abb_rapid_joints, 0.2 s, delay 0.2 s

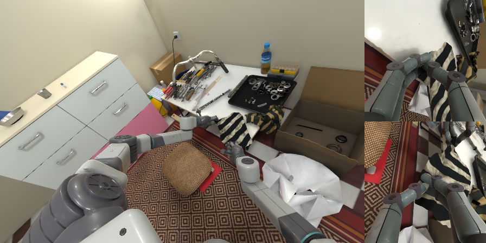R joints 65 -21 -100 33 -20 -8 115, 596 362 385, 40 72 -57, 79 6 61, 0, tips 0 -4 145, 12 1 147, -12 6 145. L joints 43 59 -54 65 0 12 -147, 718 537 383, 75 -21 -63, 40 -61 68, 0, tips 0 1 144, 12 2 145, -12 -4 148. Torso joints 22. Camera 319 71 1124, 26 65 -71, 66 -66 -36
T_ROB_R: MoveAbsJ [65.3,-20.9,-99.8,32.8,-19.8,-8.4,115.2], vmax, fine, tool0;
T_ROB_R: g_MoveTo 0.0;
T_ROB_R: Set_thumb [0.0,-3.6,144.9];
T_ROB_R: Set_index [11.5,1.0,147.0];
T_ROB_R: Set_middle [-11.5,5.6,145.1];
T_ROB_L: MoveAbsJ [43.0,59.3,-53.8,64.9,0.4,12.0,-147.1], vmax, fine, tool0;
T_ROB_L: g_MoveTo 0.0;
T_ROB_L: Set_thumb [0.0,0.7,144.3];
T_ROB_L: Set_index [11.5,1.8,145.0];
T_ROB_L: Set_middle [-11.5,-3.7,148.3];
Set_torso [22.3];

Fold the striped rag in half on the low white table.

T_ROB_R: MoveAbsJ [67.9,-18.1,-101.8,40.6,-10.5,-12.9,118.3], vmax, fine, tool0;
T_ROB_R: Set_thumb [0.0,15.5,133.7];
T_ROB_R: Set_index [11.5,-15.8,137.5];
T_ROB_R: Set_middle [-11.5,-6.4,139.5];
T_ROB_L: MoveAbsJ [53.8,64.0,-68.4,70.5,-2.1,2.1,-137.3], vmax, fine, tool0;
T_ROB_L: Set_thumb [0.0,-7.2,140.3];
T_ROB_L: Set_index [11.5,6.9,142.6];
T_ROB_L: Set_middle [-11.5,7.6,142.3];
